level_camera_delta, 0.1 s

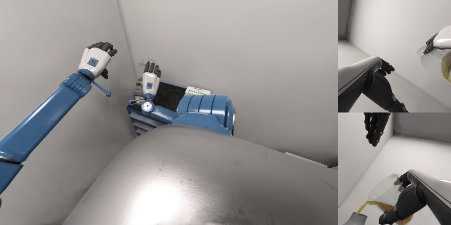R -145 437 741, -6 20 98, 17 -96 21, 113, tips 29 1 179, 29 140 179, -4 129 184, -30 121 175, -49 105 159. L -352 321 657, -16 50 85, -41 75 -52, 136, tips 21 15 175, 30 -149 177, 6 -149 178, -18 -150 173, -40 -147 146. Camera 713, 0 76 65, 100 0 0

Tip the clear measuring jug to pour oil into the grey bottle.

R499499500500500499485t492538500i503493501m501496500r502490500l503489500 L500500500t500500500i500500500m500500500l500500500
